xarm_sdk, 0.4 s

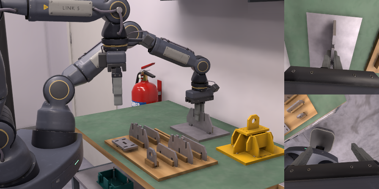R 383 -100 307, 0 0 -100, 34 -94 0, 110. L 540 499 60, 0 1 -100, -72 -70 0, 6. Base. Camera 704 -1080 575, -24 94 -25, 97 24 -2
right.set_servo_cartesian([383.1, -99.8, 307.4, 179.9, 0.1, 19.9])
right.set_gripper_position(850)
left.set_servo_cartesian([539.5, 499.1, 60.2, -179.8, 0.2, -45.9])
left.set_gripper_position(45)
base.move(0.0, 0.0, 0.0)

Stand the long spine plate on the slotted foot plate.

right.set_servo_cartesian([383.0, -100.0, 307.4, 180.0, 0.0, 19.9])
left.set_servo_cartesian([539.1, 498.4, 58.6, -179.8, 0.2, -45.9])
left.set_gripper_position(0)
